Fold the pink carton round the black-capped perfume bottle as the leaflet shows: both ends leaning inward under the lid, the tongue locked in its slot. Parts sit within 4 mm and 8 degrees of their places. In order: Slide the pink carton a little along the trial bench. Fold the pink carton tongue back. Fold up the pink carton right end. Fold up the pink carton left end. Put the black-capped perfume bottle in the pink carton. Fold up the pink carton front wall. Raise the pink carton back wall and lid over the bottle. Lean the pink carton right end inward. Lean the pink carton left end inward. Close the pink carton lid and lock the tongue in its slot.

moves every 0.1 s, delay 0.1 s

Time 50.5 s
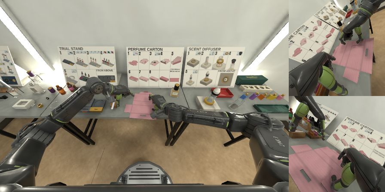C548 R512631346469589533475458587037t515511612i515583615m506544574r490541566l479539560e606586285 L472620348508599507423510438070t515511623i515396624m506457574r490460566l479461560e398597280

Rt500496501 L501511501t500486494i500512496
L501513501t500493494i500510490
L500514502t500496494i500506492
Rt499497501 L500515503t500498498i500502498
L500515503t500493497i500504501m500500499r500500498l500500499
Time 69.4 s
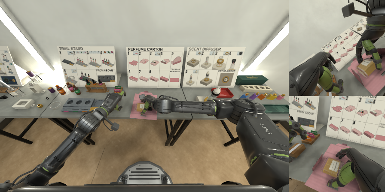C548 R499629340452588505511500599082t515498624i524595626m506595626r490541563l478540557e594579296 L470613339527575560469566431038t515489614i515417615m506457575r490460566l479461560e400618242

R507472495501499500500r500500502l501500501
R510475490505498499500r500500502l501500501
R511483486510496497500e513492494
R510492484513494495500r500499501l500499501e512496493
R509497484515493495500
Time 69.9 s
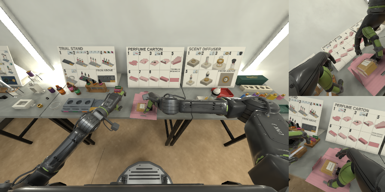C548 R504618336455588512506489599082t515498624i524595626m506595626r490541566l479540559e599574295 L470613339527575560469566431038t515489614i515417615m506457575r490460566l479461560e400618242

R509500483516493495500
R510502482516493494500
R510502482516493494500
R511502482516493495500
R511503482516494495500e513508485
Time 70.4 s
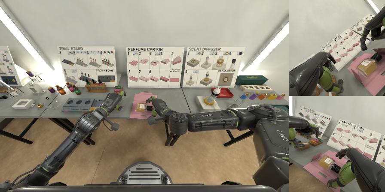C548 R509619328461586533490460591082t515498624i524595626m506595626r490540566l478539559e606578288 L470613339527575560469566431038t515489614i515417615m506457575r490460566l479461560e400618242

R510503482516494495500e511506486
R507502485513494496500
R505501490509496497500
R504500495505498498500
hold
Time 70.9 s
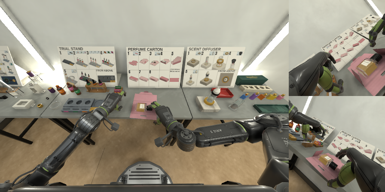C548 R514620321464579549478441578082t515498624i524595626m506595626r490540566l478539559e612582281 L470613339527575560469566431038t515489614i515417615m506457575r490460566l479461560e399618242

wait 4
R499499500
hold
R500500500
hold
hold
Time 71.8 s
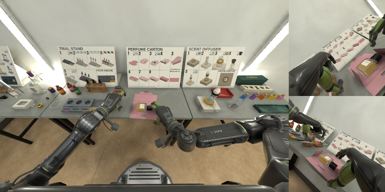C548 R514620321464579550477441578082t515498624i524595626m506595626r490540566l478539559e612582280 L470613339527575560469566431038t515489614i515417615m506457575r490460566l479461560e400618242

R500499500
Lt514493503i500492501m500500505r500500501
Lt541474499i502474501m499489531r500502514l500501504
Lt553453487i507453491m497446550r496476546l496493528
Lt540437470i510453482m498403527r493425547l488460544
Lt507435463i509470482m500405492r493397511l477425524
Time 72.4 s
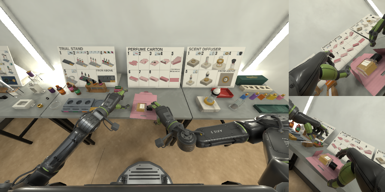C548 R514620321464579550477441578082t515498624i524595626m506595626r490540566l478539559e612582280 L470613339527575560469566431040t566456609i519378612m504425622r488451603l481458580e400618242

Lt485451470i505489490l484430499
Lt483475484i502496496m501488491r500475487l496458482
Lt490496500i497508509m500508506r500498499l501490493
Lt496513510i491539527m499545521r501521513l501502502
Lt490528514i490571529m500587502r504570510l505535515
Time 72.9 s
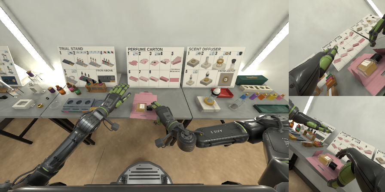C548 R514620321464579550477441578082t515498624i524595626m506595626r490540566l478539559e612582280 L470613339527575560469566431024t559399576i524363604m504358611r483363605l460382590e399618242

Lt479539509i495575516m502590464r506593475l514570498
Lt468543497i500554501m502554451r506568450l516569468
Lm502516469r503525455l506540459
Lt486515496i501511497m500503491r501503481l505509475
Lt495505498m500501496r500500494l503500493
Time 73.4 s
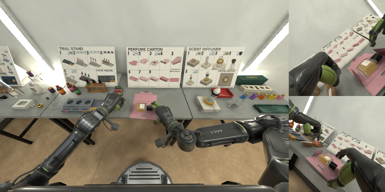C548 R514620321464579550477441578082t515498624i524595626m506595626r490540566l478539559e612582280 L470613339527575560469566431000t526452583i517448626m506456578r490460569l476462566e400618242

Lt498502499i500502500r500500498l501500495
Rt500499501i498502500m499494499 Li500502500l501499496
Rt500496500i496505499m498473491 Lt498502499i500501500
Rt500493500i493508499m499458474 Lt499501498
Rt500492498i493508498m500461458
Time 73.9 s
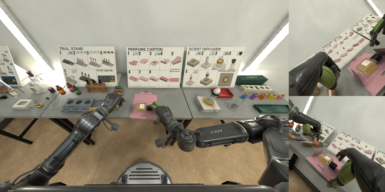C548 R514620321464579550477441578077t515495624i521599625m505576620r490540566l478539559e612582280 L470613339527575560469566431000t522456582i517452625m506457575r490460566l478461560e400618242

Rt500494499m501477461 Lt499500499
Rm501492481
hold
Rm500499496
hold
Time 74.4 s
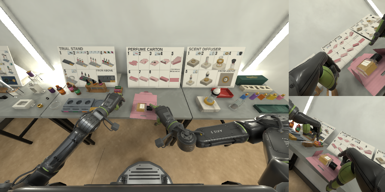C548 R514620321464579550477441578070t515488623i515602625m506544579r490540566l478539559e612582280 L470613339527575560469566431000t521456580i517452625m506457575r490460566l478461560e400618242

hold
R499502499503499500500t500514501i500491500 L514502498
R498506498506497500500t500516500i500489500 L529505497
R498508496507495501500t500514498i500489499 L540508497500499500500
R498509497508495501500t500509493i500490489 L546511497
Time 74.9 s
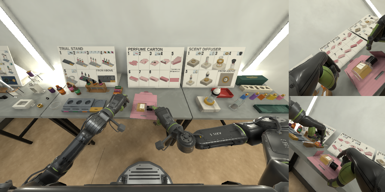C548 R513622321462576553475437573051t515502624i515591625m506543574r490540566l478539559e612583279 L478615339527575560469566431000t521456580i517452625m506457575r490460566l478461560e406622243

R496513499508496500500i500495493 L546517497e544518499
R494516501506497500500t500503495i500497493 L539522497
R494515503503498500500t500502498i500499500 L522520498
R495512505t500507498i500494499m500500498r500500499l501501499 L506516499
R497509506t500502499i500499500m500501500r500501500l501500500 L498513499
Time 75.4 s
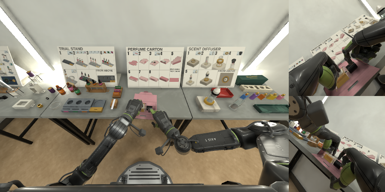C548 R510629321459570558471429565038t515510617i515583617m506543574r490540566l478539559e610589277 L497625337526576560469565431000t521456580i517452625m506457575r490460566l478461560e426631241

R499508506t500504499i500496499m500500499r500500499l500500499e497501503 L497510500
R500504508t501506499i501494499m500500497r500500497l500500497e498498504 L498510500
R500500510t501507499i501493499r500500497e499497503
R500498510t500495499i500505499m500500502r500500502l500500502e500497503
R501496510t499492499i499508499r500500502l500500502e500496503
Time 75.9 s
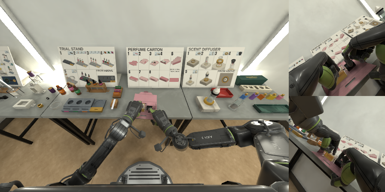C548 R510632326459570558471430565027t516517615i516575616m506543571r490540563l479539556e609589280 L497626337527574561470567432000t521456580i516448626m506457575r490460566l478461560e427631239

R500493508t498493499r500500502e501495502
R500490505t499496499r500500501l500500501e502494502
R500488504t498499499e502493502 Li501505498
R500487505t499501499e502493502 Li501506498
R500488507e502492503 Li502509497
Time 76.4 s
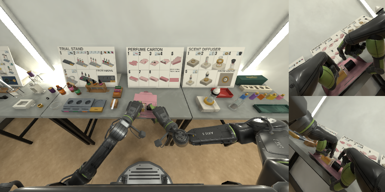C548 R510628329459570558471429565042t515506614i515583615m506543574r490540566l478539559e609587281 L497626337527574561470567432000t521456580i516447626m506457575r490460566l478461560e427631239

R501491509t498503499 L498508502
R501493510t498504499 Li501510497
R501494510500500500500
R501495509t499504500 Li501510496
R500496508
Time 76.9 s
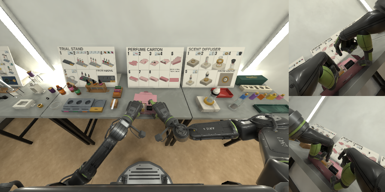C548 R511623333459570558471429565040t515509613i515583615m506543574r490540566l478539560e610583282 L497626337528574561470567432000t521456580i517449626m506457575r490460566l478461560e426631239

R500498505t499503500
Li502513495
Li503514495
R500498501
R501486500 Li501511496
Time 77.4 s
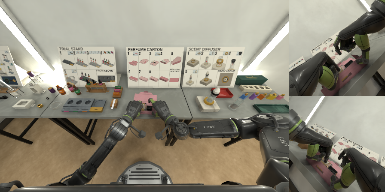C548 R511623334459570558471429565038t515510614i515583615m506543574r490540566l478539560e610583282 L497626338527574561470567432000t521456580i519450625m506457575r490460566l478461560e427631239

R503474501499500500500e506483502 Li499511496
R506479508494502498500
R506490516488504496500t500499500
R506496520485505496500t501499500
R506499521483506496500 Li501512495
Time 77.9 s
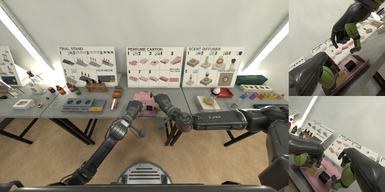C548 R514614339463578551472439574037t514511614i515583615m506543574r490540566l478539560e612574284 L497626338527574561470567432000t521456580i517450625m506457575r490460566l478461560e426631239

R507500523482506495500
R508501525483506495500e490470515 Li502512495
R508503525483506496500 Li502513495
R507503524483506496500
R505504522483506495500
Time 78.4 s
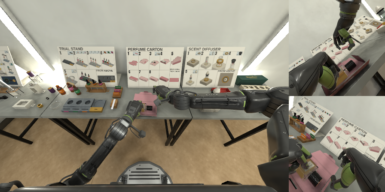C548 R519616351474593526478468592038t515511614i515583615m506543574r490540566l478539560e608560292 L497626337528574561470567432000t521456580i517451625m506457575r490460566l478461560e427631239

R505506521482506495500
R505510523482506496500
R504513524483505497500 Li502513495
R502517521483505497500
R500519518483505497500
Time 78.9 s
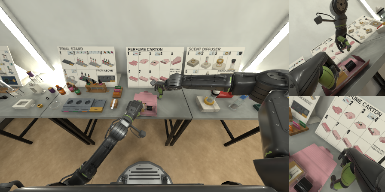C548 R522622362482598496487501599038t515511614i515583615m506543574r490540566l478539560e597550300 L497626337528574561470567432000t521456580i517452625m506457575r490460566l478461560e427631239

R499517513486505498500
R499512509490503499500e483505508
R499506504e489500505
R499501501499501499500e497499501
Li503513495
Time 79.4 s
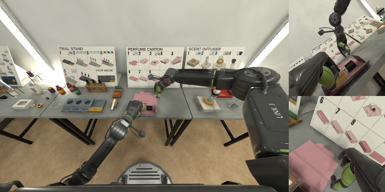C548 R522629367484596478493521598038t515511614i515583615m506543574r490540566l478539560e586551305 L497625337528574561470567433000t521456580i517452625m506457575r490460566l478461560e427631239

L498510500
R500501500500500500500
Li502512495
R500503500 Li502511496
R500508500 Li502512495
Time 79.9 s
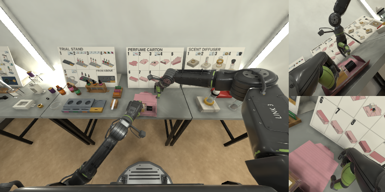C548 R522630367484596478493521598038t515511614i515583615m506543574r490540566l478539560e586553305 L497626338528574561470567432000t521456580i517453624m506457575r490460566l478461560e427631239

R500512500 Li502511496
R500511499 Li502512495
R500507497
R499503494 Li500511496
R499502492
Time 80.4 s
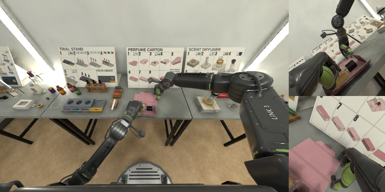C548 R522634366484596479493520598038t515511614i515583614m506543574r490540566l478539560e586556305 L497626338527574561470567432000t521456580i521453625m506457575r490460566l478461560e427631239

R499502492i500500501
R500502493 Li502512495
R500501494
R500500495i501497501
R500498497
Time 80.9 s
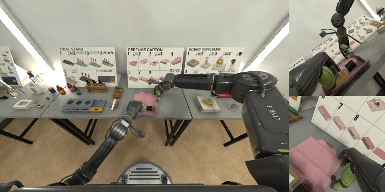C548 R522634364484597479493520598039t515511614i515587615m506543574r490540566l478539560e587555305 L497626338528574561470567432000t521456580i518451625m506457575r490460566l478461560e427631239

R500494498i501495500
R500490498498500500500i500494500
R500486497497500500500i500493499e501490499 Li501513495
R500484496495500500500i500492499e499489500
R499482493494500500500i501492499
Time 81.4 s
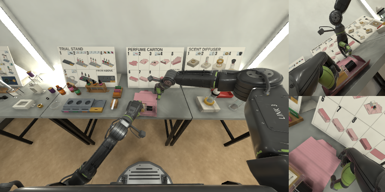C548 R522628363484596476494523597039t515511614i515587615m506543574r490540566l478539560e588552304 L497626337528574561470567432000t521456580i519452625m506457575r490460566l478461560e427631239

R498482491494500499500i501491499 Li500511496
R497483488493500499500 Li501511495
R497485486492499499500i501491499 Li502510496
R497489488493499500500i502490499
R498496492
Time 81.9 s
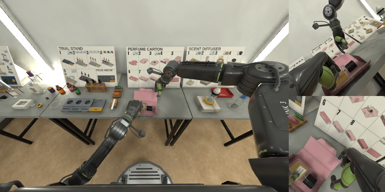C548 R522619359485593466494533594037t515511614i515583614m506543574r490540566l478539560e588547304 L497625337528574561470567432000t521456580i518453624m506457575r490460566l478461560e427631239

Ri501495500 Li501510496
Ri500497501
Ri500499501
R500501498t500498503i500503506
R505499499499500502500t500491510i500517513
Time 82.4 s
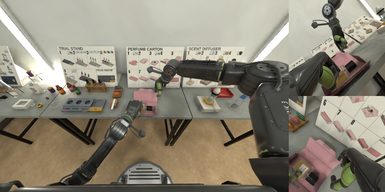C548 R521618358484592465494535594036t515511614i515579614m506543574r490540566l478539560e588546304 L497625337528574561470567432000t521456580i517453624m506457575r490460566l478461560e427631239

R511497500499501505500t500478509i502522509 Li501509496
R514498499500502510500t500482505i501518501
R516503493500503515500t502489500i500508497 Li501508497
R517507490501504517500t500496499e534513479 Li501510496
R516509491501504517500 Li501509496
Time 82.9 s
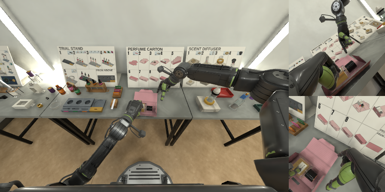C548 R528618356467588466491533594069t516489623i516602625m506543574r490540566l478539560e598550299 L497625337528574561470567432000t521456580i517453624m506457575r490460566l478461560e427631239

R512513491501503517500 Li501508497
R509516492501503517500 Li500508497
R505519493501503517500 Li501509496
R501520494501503516500 Li500508497
R496514497501502510500
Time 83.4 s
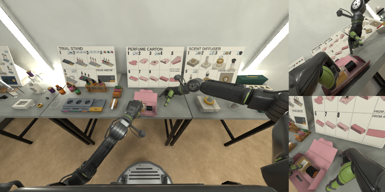C548 R532626351438573471487527595070t515488623i516601625m506543574r490540566l478539560e611561288 L497625338528574561470567432000t521456580i517452624m506457575r490460566l478461560e426631240

R490506500
R486501501500500501500
R487499502
R491497502i500505498
R492494501i500506498
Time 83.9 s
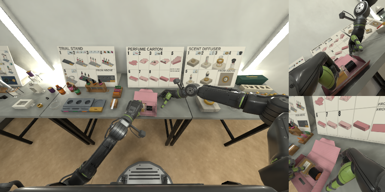C548 R527628351433569472487526596070t515488623i515601625m506543574r490540566l478539560e611566287 L497625337528574561470567432000t521456580i517452625m506457575r490460566l478461560e426631240

R494490498i501507498
R495485495i502507498
R496480492e505485497 Li501509496
R496478489i503503499
R496478485
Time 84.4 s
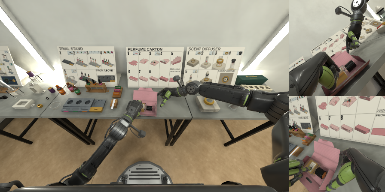C548 R525622349433569472487526596073t515488623i514608623m506543574r490540566l478539560e612563287 L497626337527574561470567432000t521456580i517452625m506457575r490460566l478461560e426631239

R497481481i502500500 Li501510495
R497484479
R497488478i501501500 Li502511495
R497492479 Li501510496
R497495481 Li501511496
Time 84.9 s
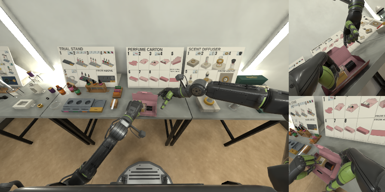C548 R524613338433569472487526596073t515488623i517607623m506543574r490540566l478539560e617557282 L497626338528574561470567432000t521456580i517451624m506457575r490460566l478461560e426631239

R497498488i500499500
R498500497i499498501 Li502512495
R500504510i499497501
R501509521i499497501
R501518524i499497501e488506514
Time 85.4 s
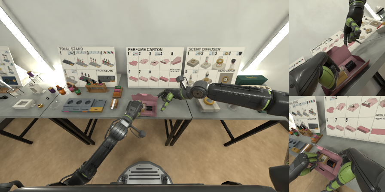C548 R523614337434569472487526596073t515488623i516607623m506543574r490540566l478539560e618556281 L497626338527574561470567432000t521456580i517451625m506457575r490460566l478461560e426631239

R502525522
R501526511i499498501
R500523499
R498517491
R496509487
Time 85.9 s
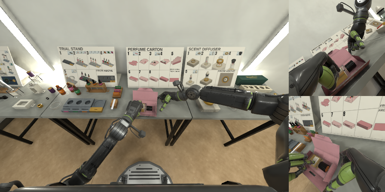C548 R524626343434569472486526596071t515488623i515604624m506543574r490540566l478539560e613562285 L497626337528574561470567432000t521456580i517451625m506457575r490460566l478461560e426631239

R496502487
R497498489i501501500
R497496490
R496495491
R496496493
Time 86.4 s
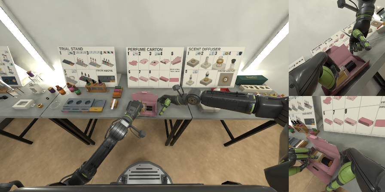C548 R523626337433569472487526596073t515488623i515607623m506543574r490540566l478539560e615562283 L497626338527574561470567432000t521456580i517451625m506457575r490460566l478461560e426631239

R497497495i500498501
R498499496504500501500i500497501
R498503497509501503500
R499506497513502505500
R499507496515502506500
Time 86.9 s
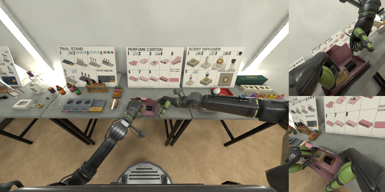C548 R522626335431570479487516598071t515488623i515604624m506543574r490540566l478539560e617563281 L497626338528574561470567432000t521456580i517451625m506457575r490460566l478461560e426631239

R497507495514503506500
R496507495513506506500
R493506496508510505500i501499500
R491504496503514505500 Li502512495
R491502496501513505500
